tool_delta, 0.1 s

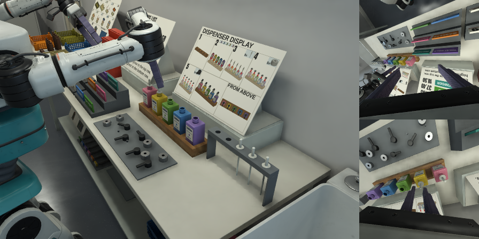R -79 456 1048, 26 96 3, -10 0 99, 26. L -356 355 1237, 59 77 -22, -32 48 81, 128. Base. Camera 1445, 0 51 86, 100 0 0

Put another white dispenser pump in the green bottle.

R484475489500500501504 L500500500 B500500500
